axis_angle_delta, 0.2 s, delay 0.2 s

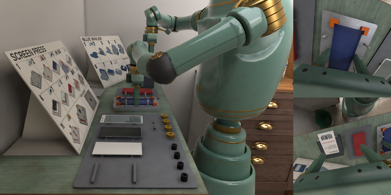R 340 -300 183, 0 0 -100, 0 100 0, 110. L 414 -26 28, 0 0 -100, -6 100 0, 71. Base. Camera 429 876 334, -6 -95 -31, -100 5 5

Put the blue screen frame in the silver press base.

right position: 0.0 0.0 0.0
left position: 0.0 0.1 -0.1; gripper: 8.3
base: 0.0 0.0 0.0
